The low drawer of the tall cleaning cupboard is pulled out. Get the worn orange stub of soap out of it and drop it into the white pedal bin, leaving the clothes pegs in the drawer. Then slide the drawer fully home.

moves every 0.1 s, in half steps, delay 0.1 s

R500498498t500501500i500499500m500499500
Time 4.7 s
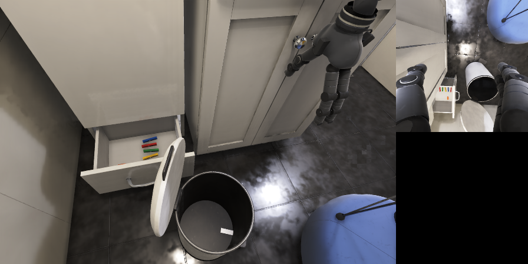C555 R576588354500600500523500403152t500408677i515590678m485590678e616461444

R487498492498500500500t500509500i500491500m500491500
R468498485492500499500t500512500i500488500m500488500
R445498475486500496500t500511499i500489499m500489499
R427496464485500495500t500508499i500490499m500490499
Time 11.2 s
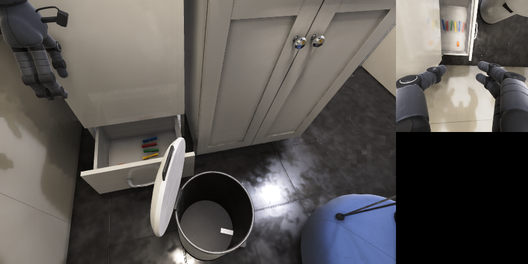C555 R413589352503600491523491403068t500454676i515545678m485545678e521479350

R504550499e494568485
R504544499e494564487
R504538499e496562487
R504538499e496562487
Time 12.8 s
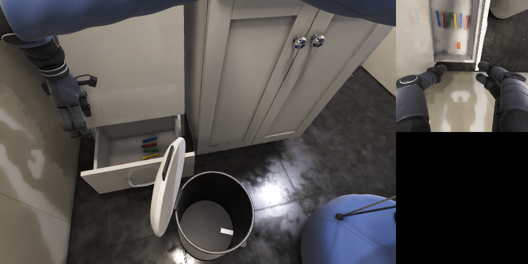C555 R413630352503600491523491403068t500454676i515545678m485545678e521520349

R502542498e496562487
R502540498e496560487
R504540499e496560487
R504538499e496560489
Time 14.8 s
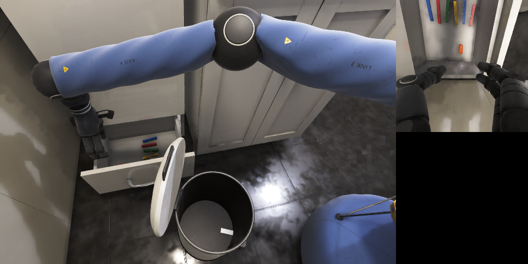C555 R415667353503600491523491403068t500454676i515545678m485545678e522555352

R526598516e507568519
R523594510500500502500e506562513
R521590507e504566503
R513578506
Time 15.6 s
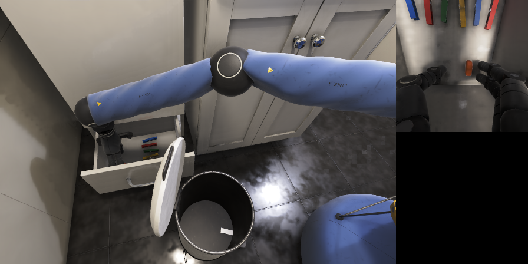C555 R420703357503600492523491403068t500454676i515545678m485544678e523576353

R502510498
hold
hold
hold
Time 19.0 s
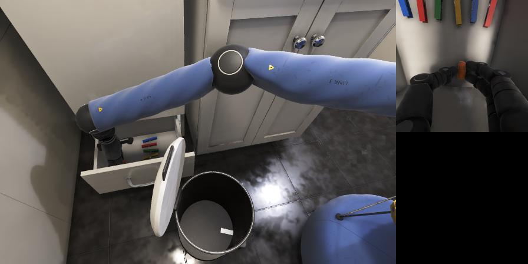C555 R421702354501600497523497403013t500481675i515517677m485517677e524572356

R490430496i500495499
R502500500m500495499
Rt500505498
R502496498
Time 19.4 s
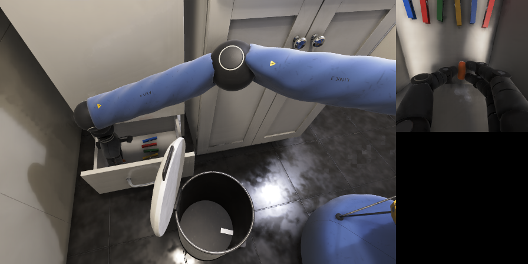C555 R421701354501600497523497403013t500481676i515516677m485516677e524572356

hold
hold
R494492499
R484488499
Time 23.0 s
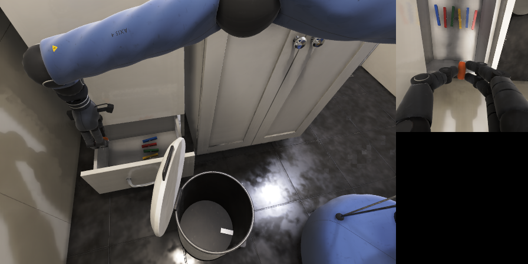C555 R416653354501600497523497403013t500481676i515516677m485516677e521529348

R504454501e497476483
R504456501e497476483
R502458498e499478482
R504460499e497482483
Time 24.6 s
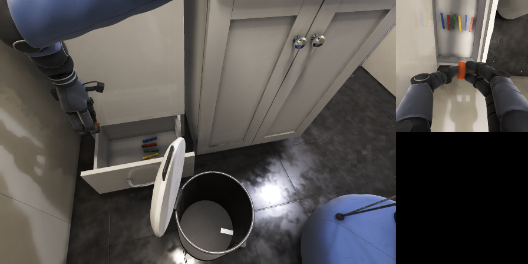C555 R415633354501600497523497403013t500481676i515516677m485516677e521509347

R513474484500496500500
R513470482498496500500
R515472480498496498500
R520468477498494498500
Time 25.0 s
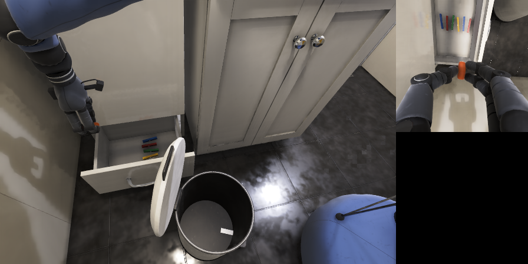C555 R418628350501600497526496404013t500481676i515516677m485516677e522503352

R523462469496494497500
R525456468496494497500
R528452464496492497500
R531448460497490495500
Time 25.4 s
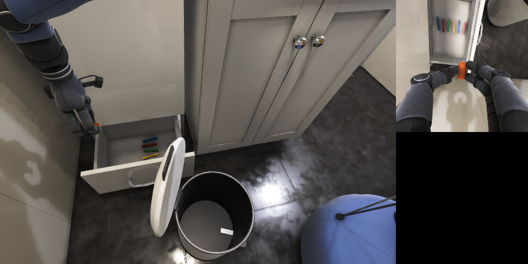C555 R423620343503600495532494405013t500481676i515516677m485516677e524494360

R535444459497490495500
R540438454495490495500
R548436453495490495500
R553434450497490495500e514456525
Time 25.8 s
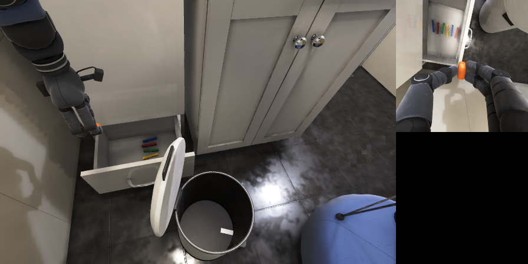C555 R433606332506600492540491409013t500481676i515516677m485516677e528485367

R559428449497488495500
R568426444495488495500
R572430445495490495500
R575436449497490495500
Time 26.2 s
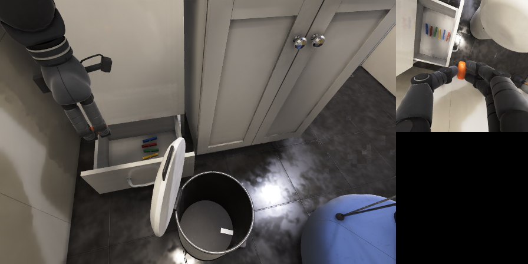C555 R446592322508599491546488412013t500481676i515516677m485516677e533474376

R579440450497490495500
R583444453499492496500e522474528
R587448453498494498500e523460522
R589452454498494498500e523454518
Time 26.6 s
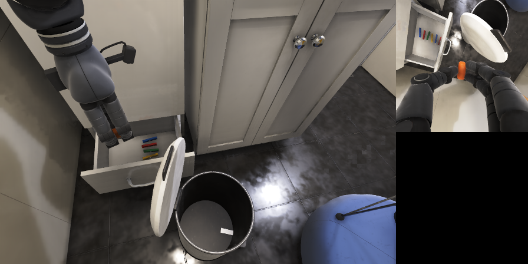C555 R463581311509599490551487415013t500481676i515516677m485516677e540466384

R594458455500494498500e521466520
R598468457e519484523
R599482461500498498500e516498525
R603500464502500500500e515506523
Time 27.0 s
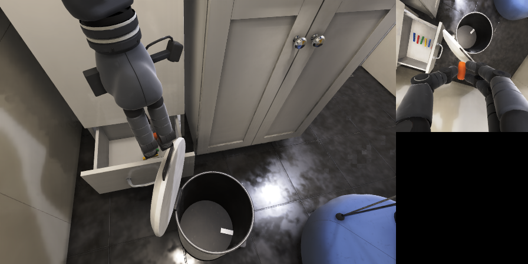C555 R484574302509599492554488417013t500481676i515516677m485516677e545461390

R605516466506504501500e510510516
R598536473508506501500e503518509
R585554477508508503500e492526499
R569576485509510506500e483534491
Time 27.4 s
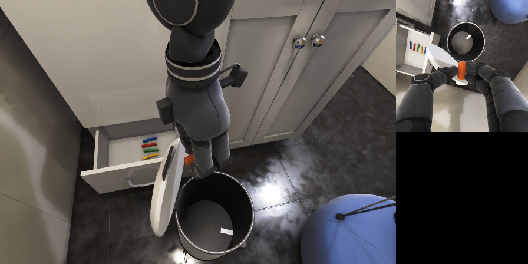C555 R505582297505600497550495414013t500481675i515516677m485516677e546464392

R550590492509512506500e477540482
R537600496509514506500e474548475
R525602498509514506500e470552471
R514604500509512506500e467556464
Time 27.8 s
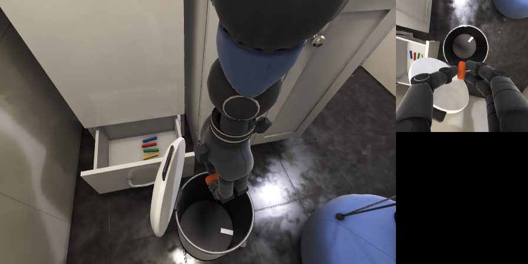C555 R514605296501600505541504409013t500481675i515516677m485516677e539473386

R506600499509512506500e469560467
R500592502507512505500e476570472
R494578501505510505500
R491564503505508505500
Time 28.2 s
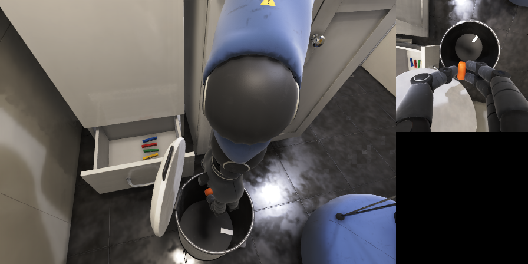C555 R513627296499599511532511406013t500481675i515516677m485516677e533486378

R493546503505506505500t500504499i500496499m500496499
R498528502t500501500i500499500m500499500
Rt500499500i500501500m500501500
R502498500t500498500i500502500m500502500
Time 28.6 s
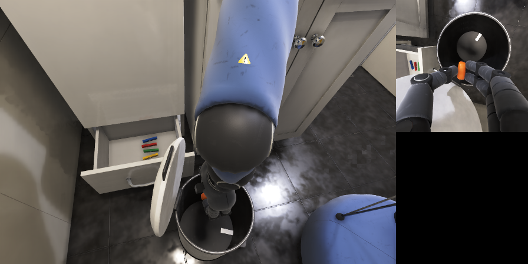C555 R512633297498599513530513406014t500480676i515517678m485517678e531491375

Rt500497500i500504500m500504500
Rt500496500i500505500m500505500
R500498498t500490500i500511500m500512500
Ri500510500
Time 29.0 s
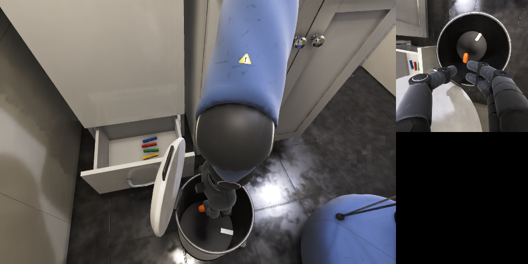C555 R512633297497599513530513406025t500475676i515523678m485523678e531491376

Ri500508500
hold
hold
R500498500
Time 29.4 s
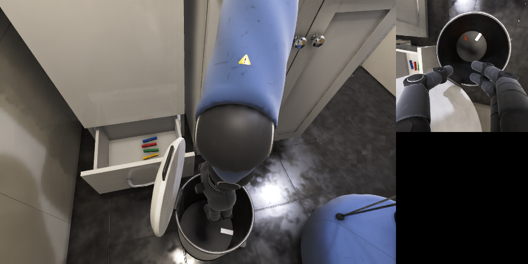C555 R512633297497599513530513406039t500469676i515530678m485530678e531491375

hold
hold
hold
R505472505496502501500
R508446513491504503500t500499500
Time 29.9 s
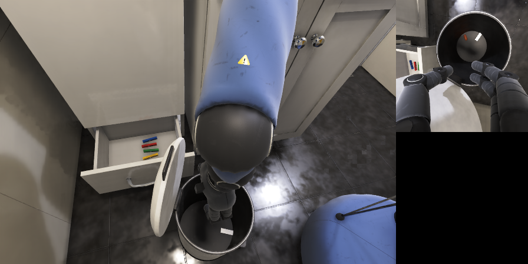C555 R513629298497599511529511405039t500468676i515530678m485530678e533490378

R507424521489504504500t500502500i500498500m500498500e543464570
R502414527487506504500i500497500m500497500e553460575
R496402528485508504500e563462585
R492398527486510502500t500508498i500493498m500493498e566470582
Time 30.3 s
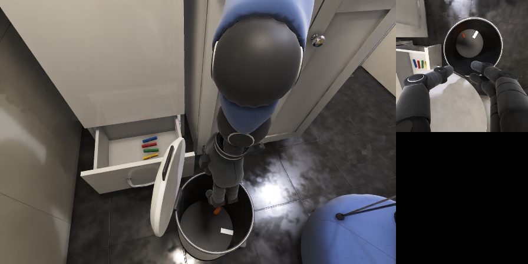C555 R513613303494600502525504403035t500470676i515528678m485528678e544481395

R484394524484512501500t500503500i500497500m500497500e567470574
R476398520484514501500t500503500i500497500m500497500e562476565
R461400516484516499500t500499501i500500501m500500501e549478546
R448408510486518498500t500502501i500497501m500497501e534480530
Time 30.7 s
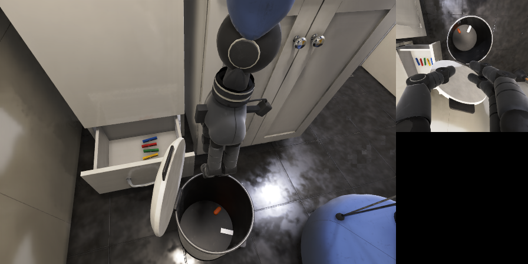C555 R507590307492599490515491401028t500474676i515525678m485524677e558475409

R433420503488524498500t500503501i500496501m500496501e515484510
R417434499490528496500t500507500i500492500m500492500e493486491
R404460495493530495500t500504500i500495500m500495500e473488469
R398488492497532493500t500504500i500494500m500494500e455494452
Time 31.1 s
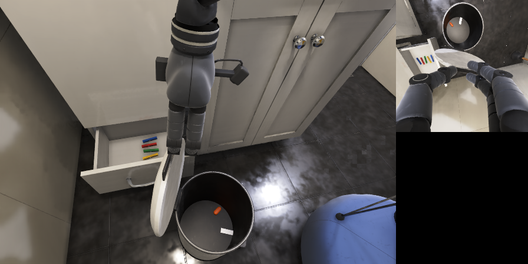C555 R489577307493598484494483402016t500479676i515518678m485518678e557471407

R401514488503534494500t500504500i500496500e443502438
R409538487507534495500e437510429
R418560491509532495500t500503499i500497499m500497499e436520423
R428576496513532496500t500502501i500499500m500499500
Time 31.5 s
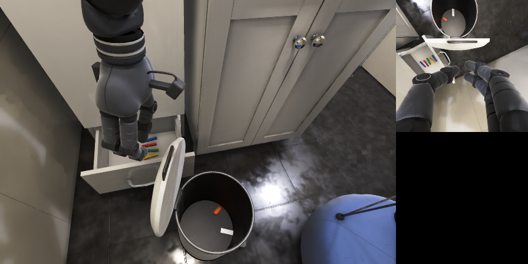C555 R468585305496599489469488406009t500483676i515515678m485515678e544472392

R439588500515530496500t500502499i500497499m500497499
R449590502515528496500t500505498i500495498m500496498
R461598506516528499500t500500501i500501500m500501500e451548425
R468606509518528499500t500498501e454554422
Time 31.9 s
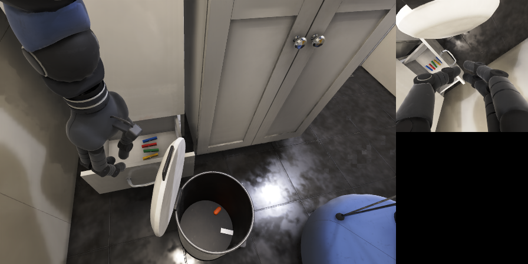C555 R456606306499600500448500415002t500487675i515511677m485512677e531481374

R476604512518526499500e461560429
R485608516518524499500e466568434
R489606518516522501500
R492608523518522501500
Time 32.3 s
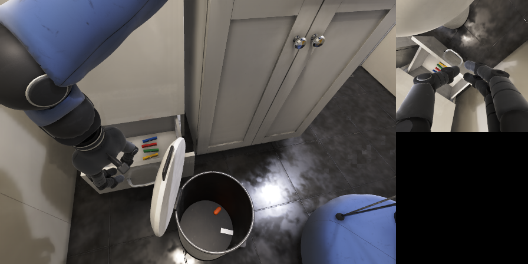C555 R451629310503599513433511427008t500484676i515514678m485514678e524494360

R496604524518522501500e479574430
R502606525518520499500e484578426
R508606528518520501500e487584429
R512608528518520501500e495592432
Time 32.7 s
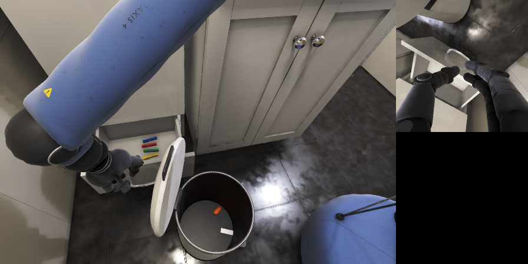C555 R451656317509596526421522443008t500484676i515514678m485514678e521510345

R512596526518518501500e501588433
R514590525516514501500e503586434
R511570530514512502500e507572446
R507550534512508504500
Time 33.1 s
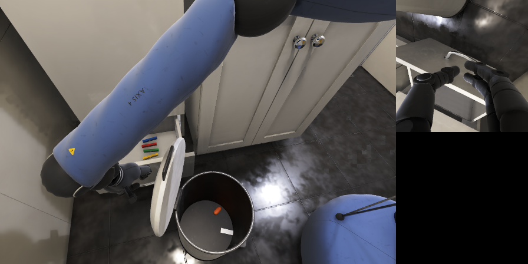C555 R453673323512593534415528455008t500484676i515514678m485514678e521527332

R502526537510504504500
R496506536
R491498545506498503500
R487498557506498503500
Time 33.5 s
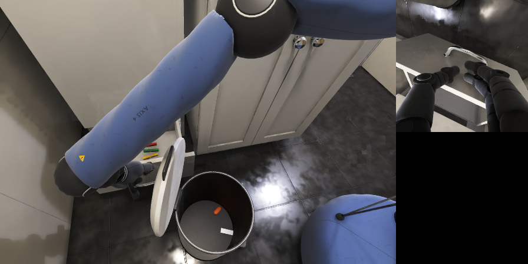C555 R452676331511592538414528457008t500484676i515514678m485514678e522531331

R485500570508500503500
R485500581507500505500
R485496583507498505500m500501501e506512513
R484494587510498504500e505512507
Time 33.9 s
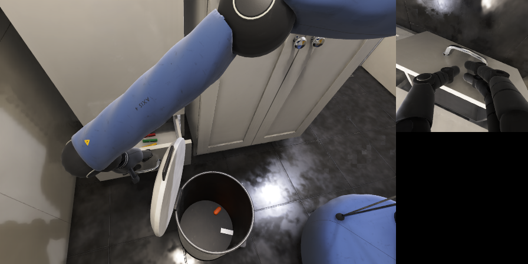C555 R448677347509590543414528458008t500484676i515514678m485515678e523532335

R482494584509500506500e509526508
R482492586509500506500e512536512
R480490586508498503500
R483494582508498503500
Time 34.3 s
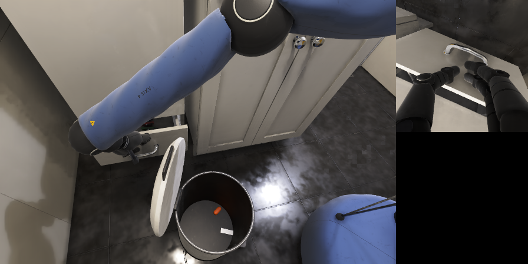C555 R443676366506588548414529459008t500484676i515514678m485515678e525536339

R486492573507500505500
R490494559507500505500m500499500
R495496542
R498496526504498503500
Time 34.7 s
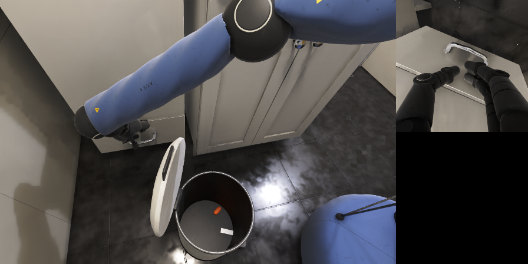C555 R440676379504586551413528460008t500484676i515514678m485515678e526539340

R499494516
hold
R500492512
hold
R502492511m500502500
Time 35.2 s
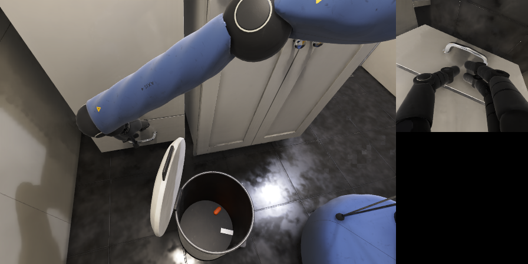C555 R440677379503586551414528459008t500484676i515514678m485513678e526539341

R504488499m500502501e506522491
R507480479t500496500i500505500m500507501e505514497
R516474450502502500500t500487500i500513500m500516500e498494502
R520466424t500496500i500504500m500505500
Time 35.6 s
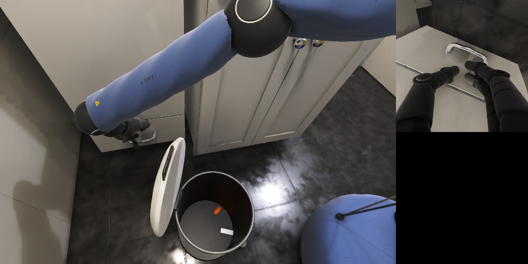C555 R442674374503585552413528460018t500479676i515519678m485520678e526537345

R520462416t500491500i500509500m500508499
R518460416t500496500i500505500m500502500
R518468424t500487500i500513500m500511500
R516474438t500482500i500519500m500518500
